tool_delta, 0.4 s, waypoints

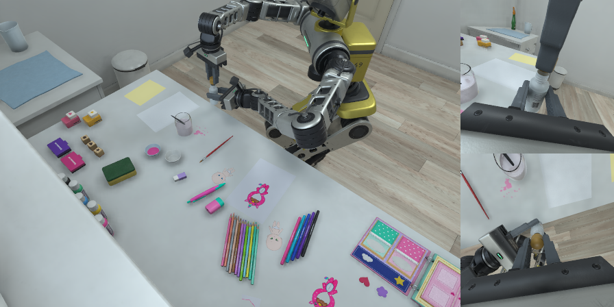R -72 688 965, 0 100 0, -67 0 74, 24. L -75 755 966, -81 23 53, 55 0 84, 32. Camera 837, -1 76 65, 100 1 0

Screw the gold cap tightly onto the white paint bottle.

R500500507500500500494 L500500500500500500492
